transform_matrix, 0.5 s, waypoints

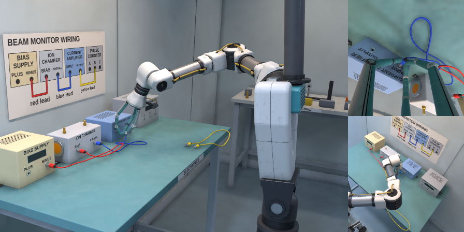R 708 -248 42, 42 5 -91, -11 99 0, 4, tips 0 -18 197, 1 2 198, -5 2 200. Base. Camera -110 1046 525, 39 -88 -26, -91 -42 4
matrix: -0.903 -0.115 0.415 0.708 -0.104 0.993 0.048 -0.248 -0.418 0.001 -0.909 0.042; gripper: 0.004; thumb: 0.000 -0.018 0.197; index: 0.001 0.002 0.198; middle: -0.005 0.002 0.200
base: 0.000 0.000 0.000

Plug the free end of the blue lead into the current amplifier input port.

matrix: -0.899 -0.116 0.422 0.713 -0.105 0.993 0.049 -0.248 -0.424 0.000 -0.905 0.044; gripper: 0.066; thumb: 0.000 0.019 0.182; index: -0.043 -0.025 0.166; middle: 0.044 -0.025 0.165
